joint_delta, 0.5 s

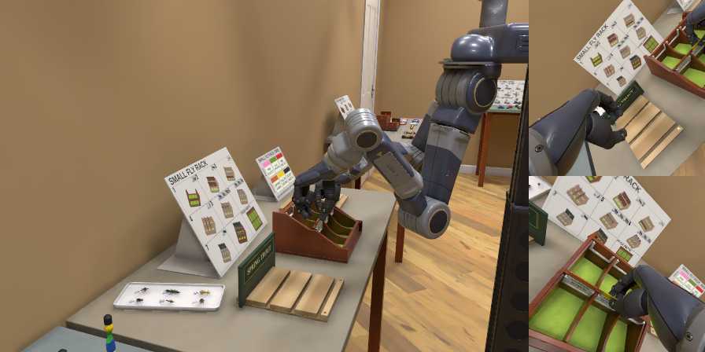R joints 0 28 -67 92 -14 -86 67, 437 62 109, 10 0 -100, 100 -1 10, 0, tips 15 40 124, 24 53 126, 7 53 125, -10 42 56, -22 42 51. L joints 46 21 5 113 34 -112 -46, 376 394 219, 0 0 -100, -97 24 0, 24, tips 15 -27 124, 23 -66 126, 7 -66 125, -10 -40 66, -22 -39 59. Torso joints 722. Base. Camera 112 1344 576, 37 -89 -26, -93 -38 0

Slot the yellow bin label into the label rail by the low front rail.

R500500500501500499500517t500490500i500511500m500511500r500498503l500499502 L500500500500500500500501t500501500i499499500r500500499l500500500 B500500500
